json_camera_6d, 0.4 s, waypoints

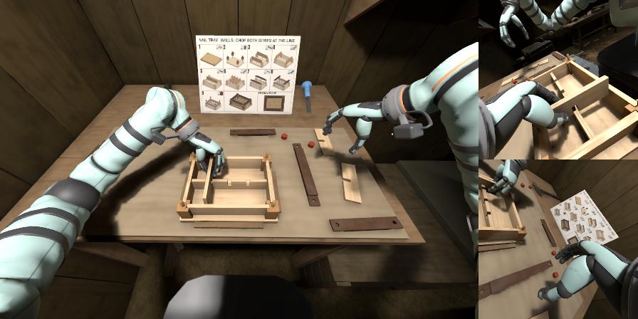R 243 -49 398, 0 64 77, -49 -67 56, 60, tips 13 3 105, 20 75 105, 6 75 105. L -78 35 464, -1 88 47, -100 0 -1, 4, tips 12 -30 105, 20 -46 106, 5 -47 105. Base. Head 1 42. Camera 462, 0 -63 -77
{"right": {"position": [0.243, -0.049, 0.398], "rotation": [-0.873, 0.377, -0.310, -0.488, -0.672, 0.557], "gripper": 0.060, "thumb": [0.013, 0.003, 0.105], "index": [0.020, 0.075, 0.105], "middle": [0.006, 0.075, 0.105]}, "left": {"position": [-0.078, 0.035, 0.464], "rotation": [0.011, 0.467, -0.884, -1.000, -0.003, -0.015], "gripper": 0.004, "thumb": [0.012, -0.030, 0.105], "index": [0.020, -0.046, 0.106], "middle": [0.005, -0.047, 0.105]}, "base": [0.000, 0.000, 0.000], "head": [0.009, 0.733]}

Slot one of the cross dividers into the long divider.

{"right": {"position": [0.243, -0.048, 0.398], "rotation": [-0.873, 0.377, -0.310, -0.488, -0.672, 0.557], "gripper": 0.060, "thumb": [0.013, 0.002, 0.104], "index": [0.020, 0.076, 0.105], "middle": [0.006, 0.076, 0.105]}, "left": {"position": [-0.079, 0.040, 0.473], "rotation": [0.024, 0.485, -0.874, -1.000, 0.013, -0.019], "gripper": 0.000, "thumb": [0.015, -0.050, 0.097], "index": [0.017, -0.035, 0.101], "middle": [0.005, -0.039, 0.102]}, "base": [0.000, 0.000, 0.000], "head": [0.011, 0.733]}
